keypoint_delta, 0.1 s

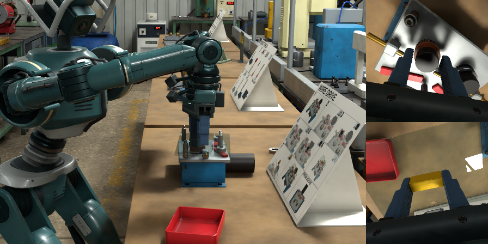R 55 375 1417, 0 100 0, 6 0 100, 43. L 43 443 1643, 0 100 0, -39 0 92, 40. Base. Camera 554, 0 23 97, 100 -1 0

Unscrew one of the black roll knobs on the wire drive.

R500499501500500509499500489 L501500499528500506468500498 B500500500
